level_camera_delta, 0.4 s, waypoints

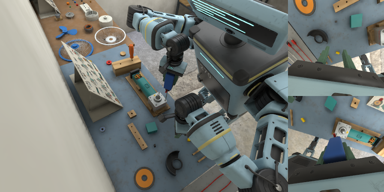R 142 615 547, 0 100 0, -89 0 45, 42. L 166 693 320, 0 100 0, 9 0 100, 42. Base. Camera 861, 2 81 59, 100 -3 0

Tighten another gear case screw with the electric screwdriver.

R499501501500500500459 L500500500 B500500500
